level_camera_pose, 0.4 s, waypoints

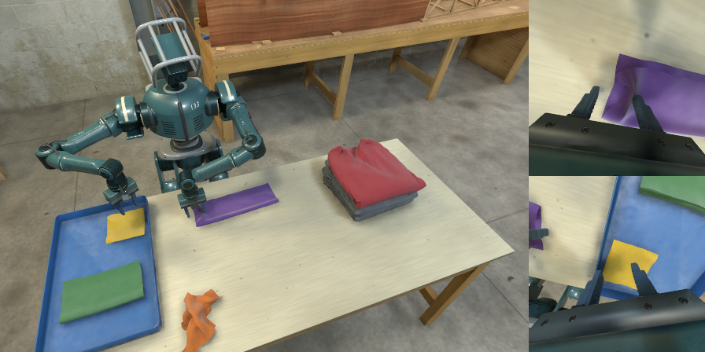R -535 973 813, 0 100 0, -66 0 -75, 50. L -304 1113 904, 3 100 1, 92 -3 38, 61. Base. Camera 1938, 0 70 71, 100 0 0
R366743453500600500434500425050 L424778476503600501592497538061 B500500500

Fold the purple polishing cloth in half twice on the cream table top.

L426778477501600500593499537036
